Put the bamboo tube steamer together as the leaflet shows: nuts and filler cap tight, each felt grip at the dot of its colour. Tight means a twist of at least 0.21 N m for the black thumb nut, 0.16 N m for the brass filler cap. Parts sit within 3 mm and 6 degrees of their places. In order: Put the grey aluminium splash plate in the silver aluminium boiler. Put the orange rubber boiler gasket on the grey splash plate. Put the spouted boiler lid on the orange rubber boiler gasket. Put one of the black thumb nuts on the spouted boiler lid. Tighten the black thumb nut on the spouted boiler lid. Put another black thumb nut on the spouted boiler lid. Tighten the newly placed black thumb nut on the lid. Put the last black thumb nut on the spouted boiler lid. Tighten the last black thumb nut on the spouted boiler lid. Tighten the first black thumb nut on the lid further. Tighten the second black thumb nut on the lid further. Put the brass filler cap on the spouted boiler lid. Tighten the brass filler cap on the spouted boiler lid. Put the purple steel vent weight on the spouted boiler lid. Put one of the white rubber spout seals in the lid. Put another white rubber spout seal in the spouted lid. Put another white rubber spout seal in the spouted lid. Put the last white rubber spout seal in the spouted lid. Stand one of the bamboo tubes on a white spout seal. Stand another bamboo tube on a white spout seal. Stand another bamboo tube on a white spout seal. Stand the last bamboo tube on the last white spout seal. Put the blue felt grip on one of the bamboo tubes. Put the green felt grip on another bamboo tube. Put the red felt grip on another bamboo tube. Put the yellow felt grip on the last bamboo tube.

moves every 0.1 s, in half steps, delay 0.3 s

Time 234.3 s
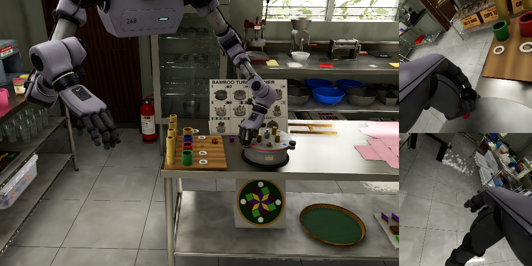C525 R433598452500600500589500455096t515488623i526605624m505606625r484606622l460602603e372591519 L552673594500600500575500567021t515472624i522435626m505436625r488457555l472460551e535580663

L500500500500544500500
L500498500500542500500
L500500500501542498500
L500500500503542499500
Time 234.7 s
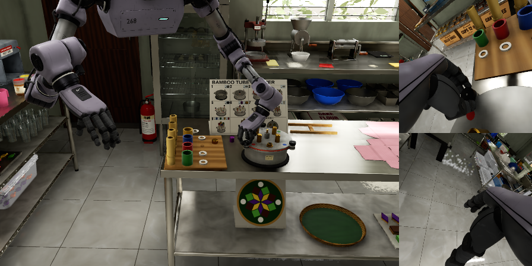C525 R433598452500600500589500455096t515488623i526605624m505606625r484606622l460602603e372591519 L552673594500600499592500540021t516472624i522434626m505437625r488457555l472460551e534585656

L500498500502530501500
hold
Lt500471489i499518494m500512495l500499500
hold
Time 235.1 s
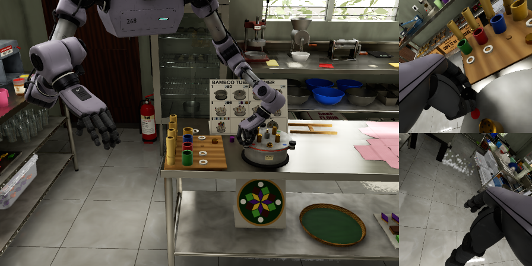C525 R433598452500600500589500455096t515488623i526605624m505606625r484606622l460602603e372591519 L552673594500600499599500514021t517471624i522434626m505437625r488457555l472460551e533589651

Lt499475491i499516495m500510496
Lt499489497i500507498m500504498
L497498501501498498500t500501500i500499500m500500499l500501500
L498498499501494498500m500499500
L500500500500494500500i500499500
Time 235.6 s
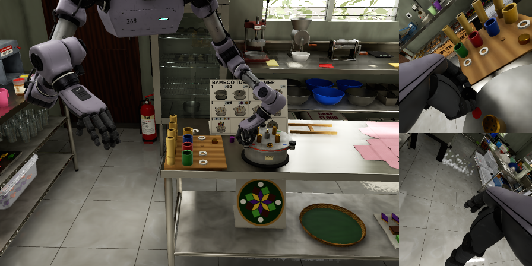C525 R433598452500600500589500455096t515488623i526605624m505606625r484606622l460602603e372591519 L552673594500600500600500509021t517472624i522434626m505437625r488457555l472459551e532590649

L500500500499494502500t500499500i500499500m500499500
L500500500500492500500t500501500i500498500m500498500
L500500500500464500500t499505500i501495500m500493500r500501502l500501502
L500500500498428499500t499508499i501493499m500490500r500501505l500501504
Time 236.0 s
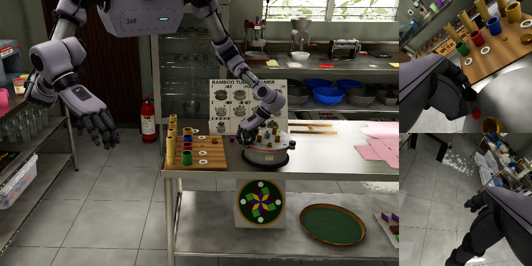C525 R433598452500600500589500455096t515488623i526605624m505606625r484606622l460602603e372591519 L552673594500600500599500513026t517474624i522432626m505435625r488457555l472460551e532589650

L501500503498404499500t498507499m500493500r500501506l501502505
L499500502500396500500t499503500i500498500r500501505l500501505
L498500499500398500500r500501505l500501504
L500500500498396499500r500501504l500500503
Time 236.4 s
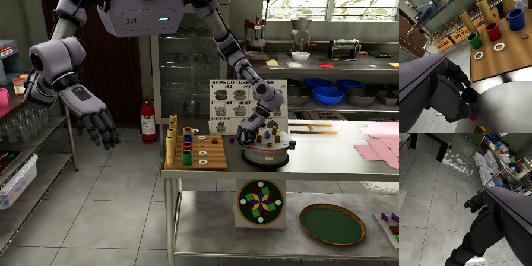C525 R434598453500600500589500455096t515488623i526605624m505606625r484606622l460602603e372591519 L552673594501600501584499554040t516481624i523426625m505426625r488458560l473462555e534582660

L499500502496400498500t500499500r500501503l500500502
L497500501496402498500
L496498498498404499500r500500501
L499498497498408499500
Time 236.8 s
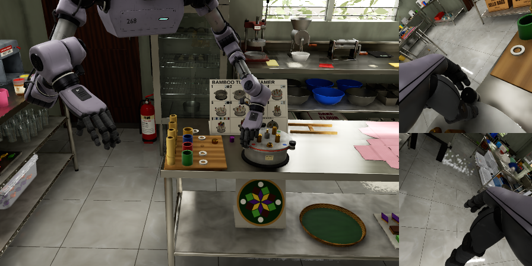C525 R434598453500600500589500455096t515488623i526605624m505606625r484606622l460602603e372591519 L552673595500600502527498596041t516482624i523426626m505426625r489460565l473462559e528575672

L499498497497426496500
L498500499497460496500
hold
hold
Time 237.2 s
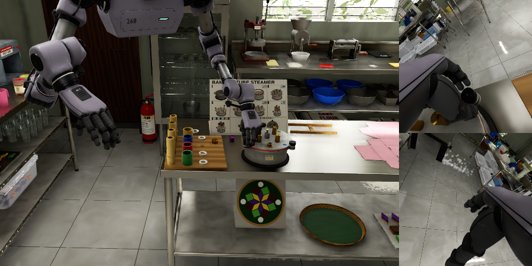C525 R433598452500600500589500455096t515488623i526605624m505606625r484606622l460602603e372591519 L552672594499600500465499594040t516481624i523426626m505426625r489460566l473462559e508580674

hold
L500500500501502498500t499497500i500504499m500502500
L500500500500504500500t499494500i499506499m500504500
L500500500500506500500t500491500m500504500
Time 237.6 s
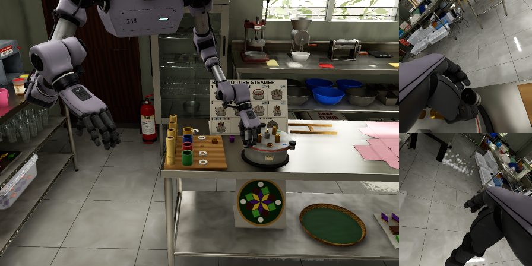C525 R433598452500600500589500455096t515488623i526605624m505606625r484606622l460602603e372591519 L552673594500600500460500591040t516481624i523426626m505426625r489460566l473462559e505581673

L500498500500512500500t500496500i500504500m500504500
L500500500502534501500t500497500i500503500m500504500
L501500498502560501500t500502500i500503500m500504500
L503500499500576500500t500496499i500501500m500501500
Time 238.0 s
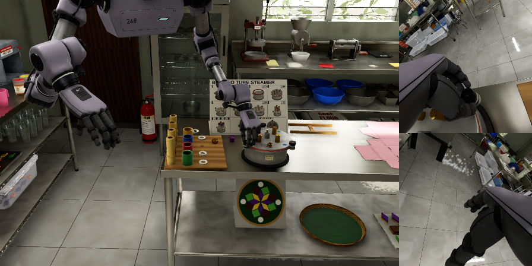C525 R433598452500600500589500455096t515488623i526605624m505606625r484606622l460602603e372591519 L552673594500600500464500593029t515475624i522432625m505430625r489460566l473462559e506580674

L502498501500574500500t501484496i500506499m500505498r500500498l500500498
L500498500499548502500t503472491i499511497m500511496r500500497
Li499513496l500500497
L500498496499504502500t501476492r500500497
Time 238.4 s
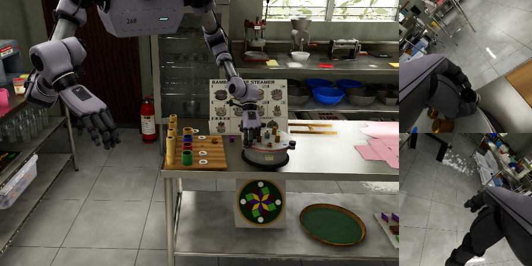C525 R433598453500600500589500455096t515488623i526605624m505606625r484606622l460602603e372591519 L552673595501600501510499599025t515473624i522434625m505434625r489460566l473462559e523576674

Lt500479493i499512496r500500497l500500498
Lt500477492l500500498
L502498496500502500500t500472490i499514496m500511496r500500497l500500498
L504498497500506500500t501471489m500511495l500499498
